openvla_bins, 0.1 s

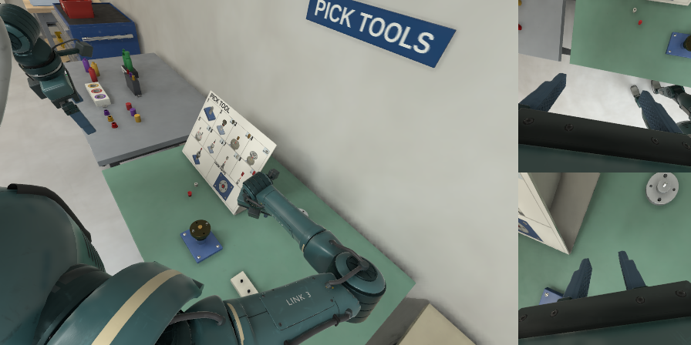R -2 124 816, 0 42 91, 95 29 -14, 42. L -435 -147 628, -2 51 86, 54 73 -42, 110. Base. Camera 747, 11 -73 -68

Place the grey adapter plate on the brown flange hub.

146 129 138 130 127 126 96 128 128 128 128 128 128 255 128 128 128
